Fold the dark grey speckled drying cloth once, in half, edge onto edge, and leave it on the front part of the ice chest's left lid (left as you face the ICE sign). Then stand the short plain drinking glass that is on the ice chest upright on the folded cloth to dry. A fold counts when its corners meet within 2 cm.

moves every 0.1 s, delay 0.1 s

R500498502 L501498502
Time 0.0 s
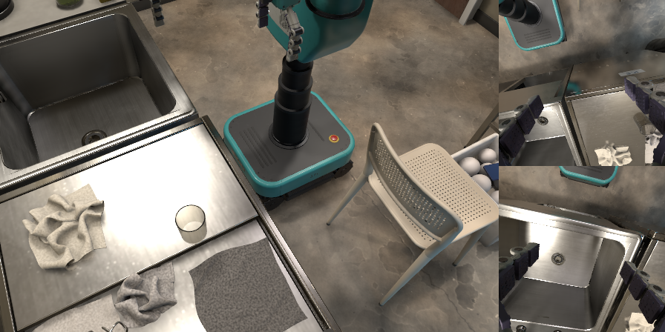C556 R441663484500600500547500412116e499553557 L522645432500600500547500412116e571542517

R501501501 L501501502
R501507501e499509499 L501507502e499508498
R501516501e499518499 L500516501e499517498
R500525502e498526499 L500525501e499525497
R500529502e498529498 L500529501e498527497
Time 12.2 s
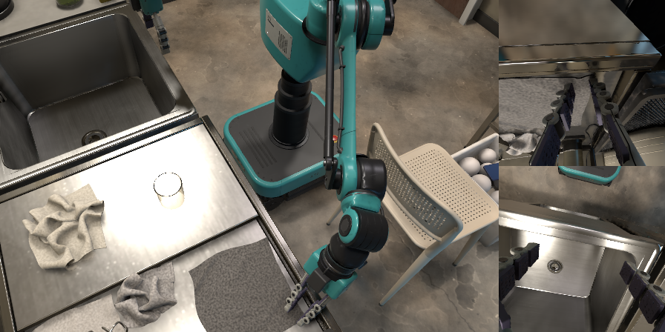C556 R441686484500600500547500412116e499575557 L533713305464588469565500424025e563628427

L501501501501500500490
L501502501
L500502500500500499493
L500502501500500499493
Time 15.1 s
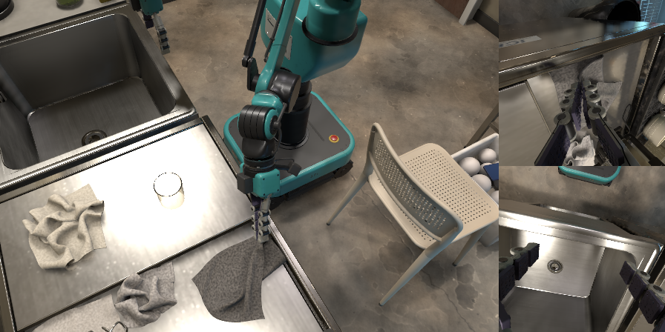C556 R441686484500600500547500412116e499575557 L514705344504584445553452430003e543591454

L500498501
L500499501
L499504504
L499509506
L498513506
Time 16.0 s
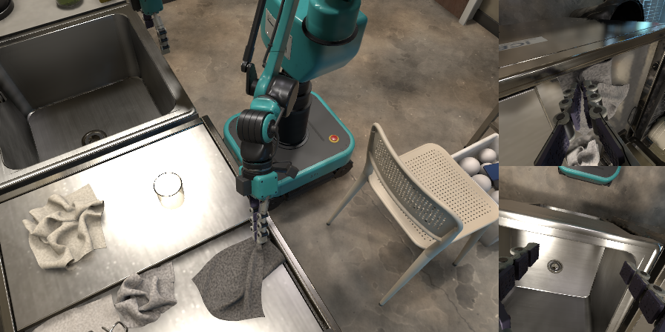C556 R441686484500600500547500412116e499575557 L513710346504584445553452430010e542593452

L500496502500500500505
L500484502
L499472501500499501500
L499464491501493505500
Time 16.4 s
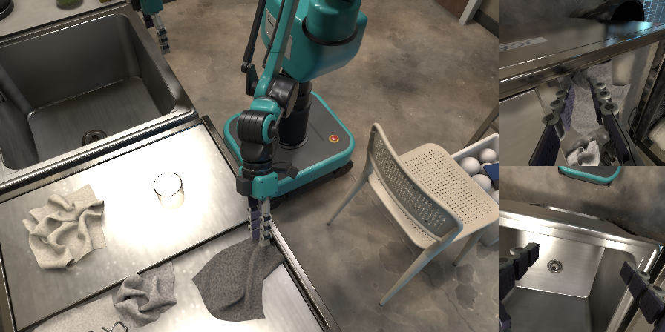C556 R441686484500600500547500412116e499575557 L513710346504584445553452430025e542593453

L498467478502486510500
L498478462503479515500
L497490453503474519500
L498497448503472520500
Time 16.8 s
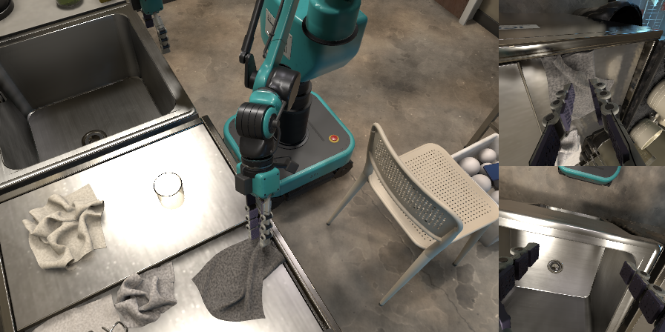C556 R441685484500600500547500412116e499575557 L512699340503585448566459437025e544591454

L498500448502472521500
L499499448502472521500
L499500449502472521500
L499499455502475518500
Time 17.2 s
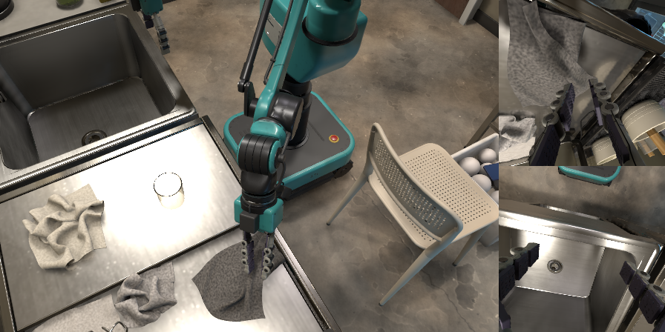C556 R441686484500600500547500412116e499575557 L511699321499588452591480463025e544602444

L499500464502480515500
L499499479500488509500
L500498491
hold
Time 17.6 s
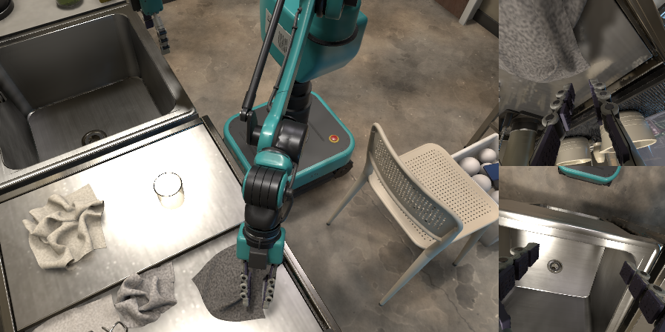C556 R441686484500600500547500412116e499575557 L511700308495589454599498486025e545616435

hold
hold
L500507499500499500500
L500517498500498500500
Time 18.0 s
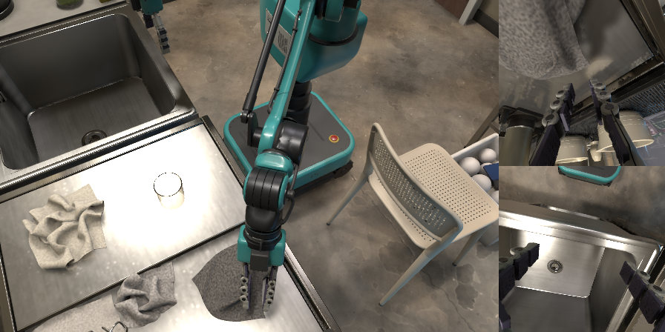C556 R441686484500600500547500412116e499575557 L511700307495588453599500488025e545616435

L500526496500497500500
L501529496500497500500
L501525498
L501519500
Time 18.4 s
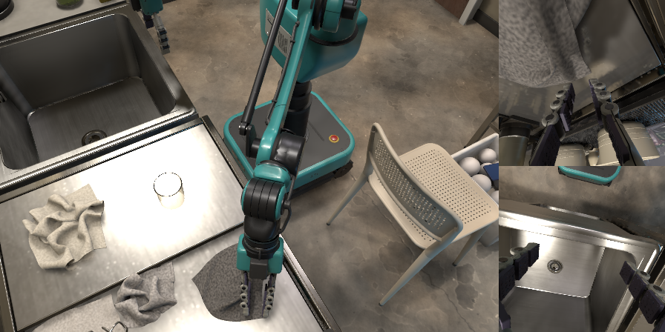C556 R441686484500600500547500412116e499575557 L511708305496588453600500491025e544622433

L500510502
L500504502500500501490
L500502502
L501502501500500500490
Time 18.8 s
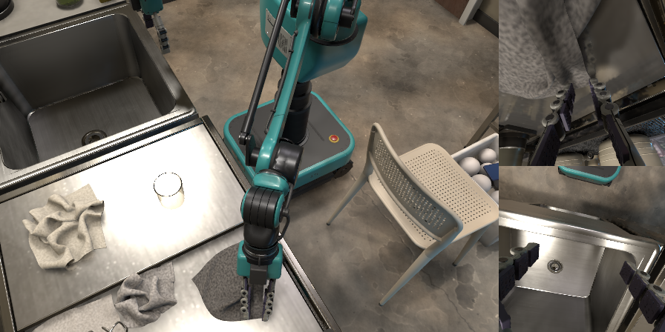C556 R441685484500600500547500412116e499575557 L511713305496588453600500492025e543625432

L501503501
L501503500500500499493
L501503500500500500493
L501502500500500500495
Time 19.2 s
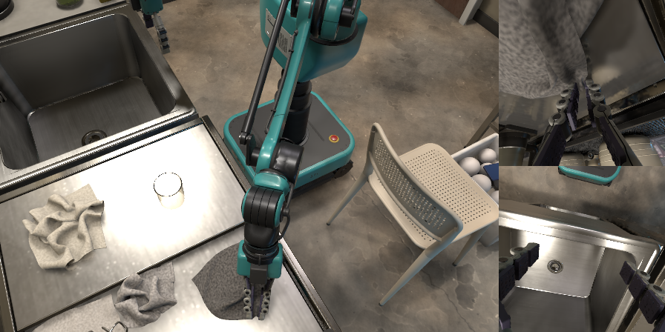C556 R441686484500600500547500412116e499575557 L511713305496588453600500492006e543625432

hold
hold
hold
hold
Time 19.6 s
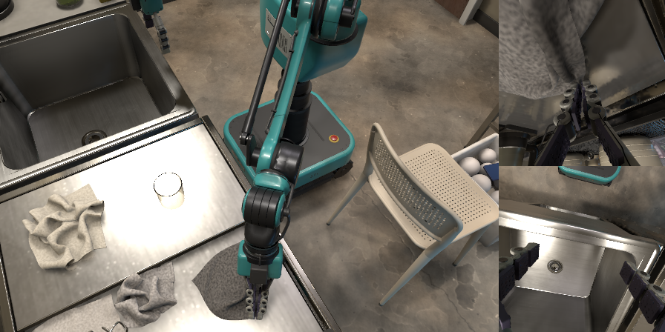C556 R441686484500600500547500412116e499575557 L511713305495588453600501492003e544625432

L498491502500501499500
L495479504499503499500
L490465508497506498500
L485456514496509497500
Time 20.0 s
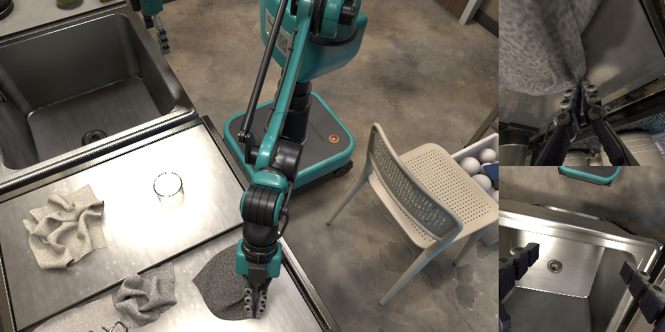C556 R441686484500600500547500412116e499576557 L510710305495588453599500490003e543624432

L478454520495513493500
L471460524495516489500
L464473525493517484500
L460486525491517481500
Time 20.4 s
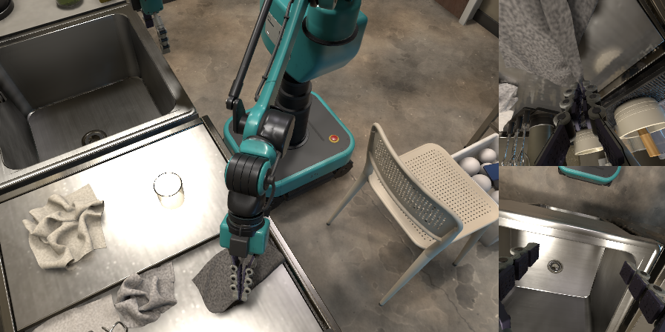C556 R441686484500600500547500412116e499575557 L502696312496586449596490475003e541611439

L458500523490515481500
L460508521491513483500
L467512518494508489500
L476512514497504494500
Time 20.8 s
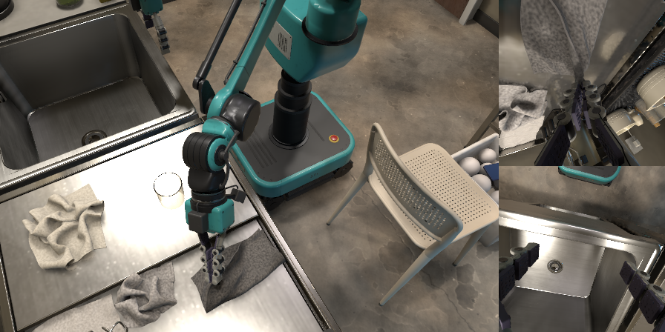C556 R441686484500600500547500412116e499575557 L488697319504580440586467461003e533608444

L487507509
L494502505
hold
hold
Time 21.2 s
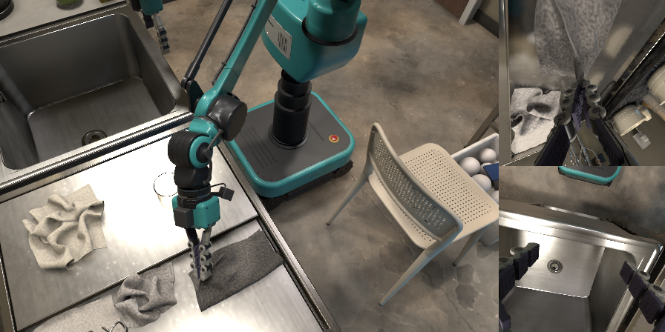C556 R441686484500600500547500412116e499575557 L483700322505579438584463460003e529610445

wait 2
L498505501
L495512501
L492519502
L492520503
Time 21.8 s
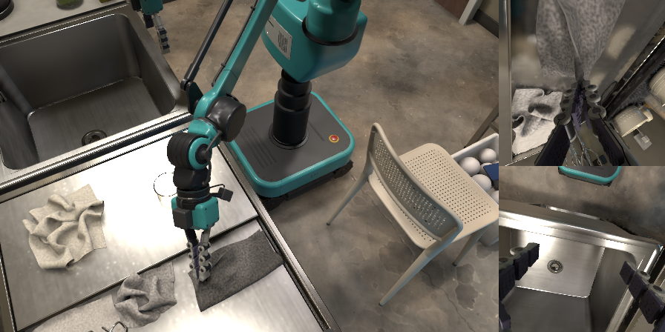C556 R441686484500600500547500412116e499575557 L482702322505579439584464460003e529611445

L493519504
L494517504500501500515
L496510503
L498504502
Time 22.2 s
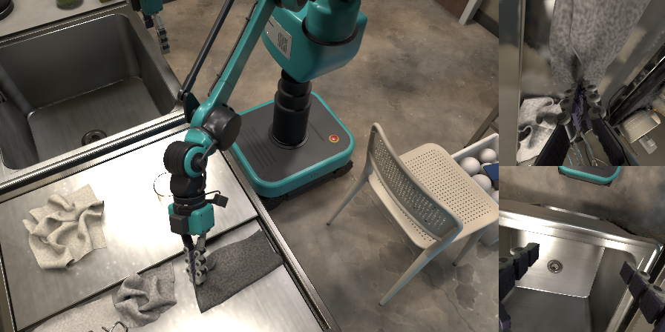C556 R441686484500600500547500412116e499575557 L479709322505579438584463460006e526616443

hold
L501498501501501501522
L500497497506506508500
L500495493513511516521
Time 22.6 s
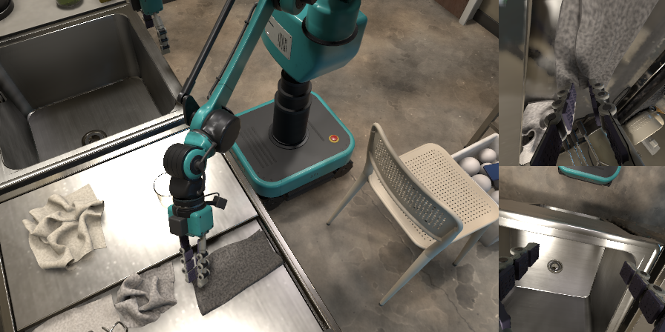C556 R441686484500600500547500412116e499575557 L478711322504579439584464459029e526617443

L500495490518516522500
L499495491518517524469
L496497501513513518500
L492499513
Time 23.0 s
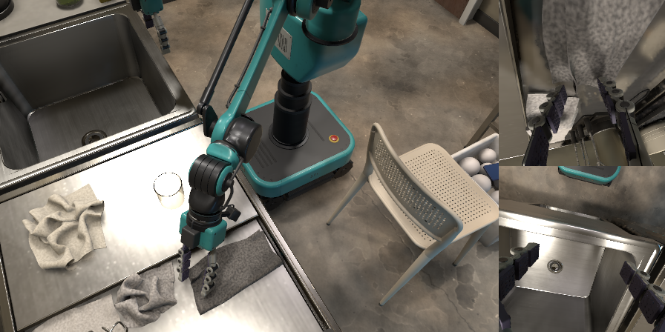C556 R441686484500600500547500412116e499575557 L478710319479587455581490443050e534618438

L488501523
L488502525
L491504520
R501498501 L495505513
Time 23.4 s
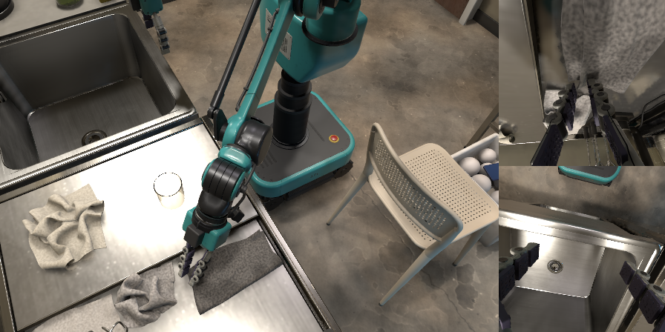C556 R441686484500600500547500412116e499575557 L475711325469587461578500437019e535616439

L497504507
hold
hold
hold
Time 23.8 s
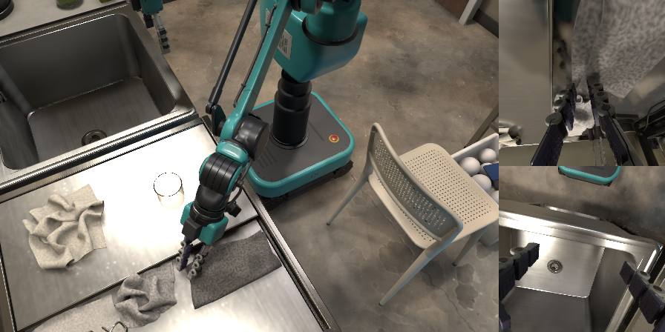C556 R441685484500600500548500412116e499575557 L474713328469586461578500438019e534615440

L500500501
L500497502500500500540
L499484506501500500540
L498469511502500499540
L496453522503500498534
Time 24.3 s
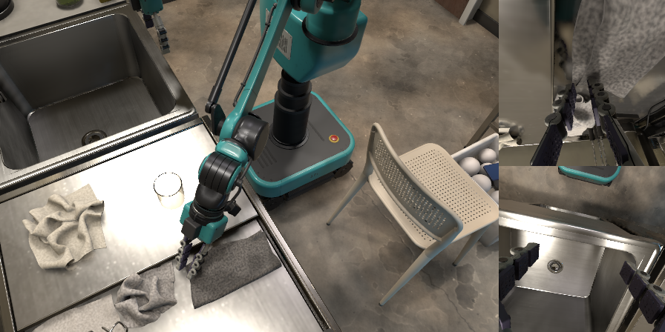C556 R441686484500600500547500412116e499575557 L473712328469587461578500437020e534614440

L495445533503499497521
L493446542504499497500
L492451548504499496540
L490462555505499496500
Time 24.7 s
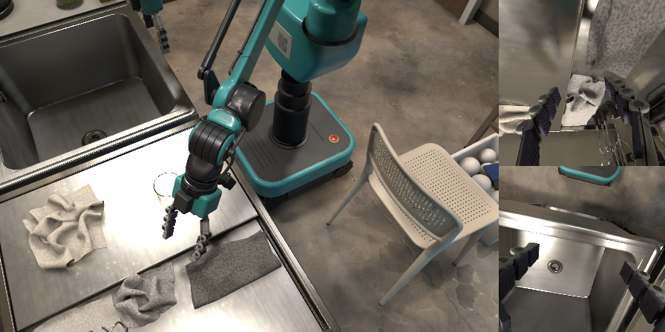C556 R441685484500600500547500412116e499575557 L471695338472589464579500438070e535601448

L490473560505499496500
L489485566505499497500
L489493566505499497500
L490497559504500497500
